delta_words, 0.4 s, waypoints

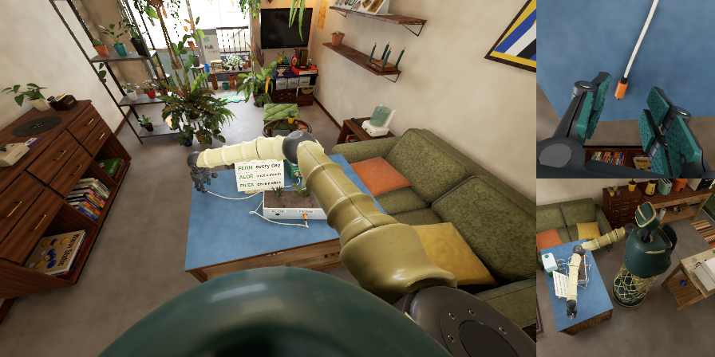R -365 776 649, -17 97 16, -30 11 -95, 46. Base. Head -11 48. Camera 852, 0 74 67, 100 0 0

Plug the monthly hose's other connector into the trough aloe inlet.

R down 56 away 16 tipnear 8 cw 1 tipright 6 close 18 B500500500 E500500
